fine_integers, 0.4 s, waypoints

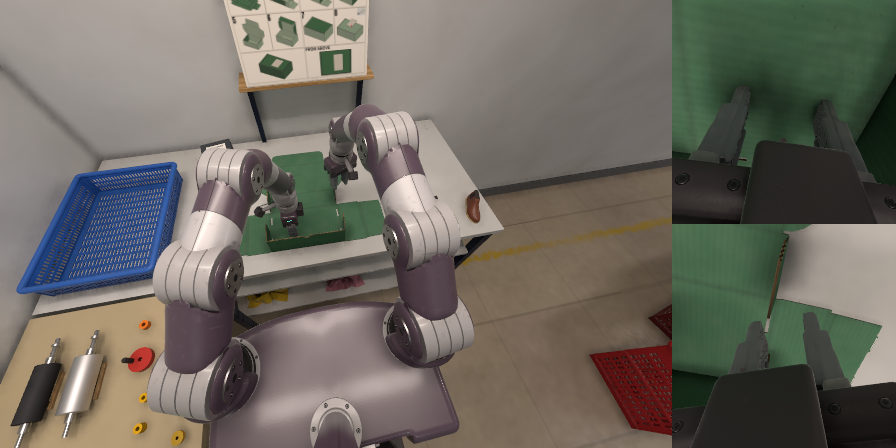R 575 -139 114, 7 2 -100, 37 -93 1, 34. L 491 44 15, 0 0 -100, -100 2 0, 58. Base. Head -11 57. Camera 8 -14 750, 53 -11 -84, -20 -98 0
57520,-13946,11409,-30769,-5957,-1170,3392,49097,4358,1481,21934,-22474,-20,5844,0,0,0,-1994,9990

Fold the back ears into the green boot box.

62497,-13280,10193,-31338,-199,-1526,3392,48983,4380,310,21864,-22420,-163,5969,-48,3,1,-2116,9922
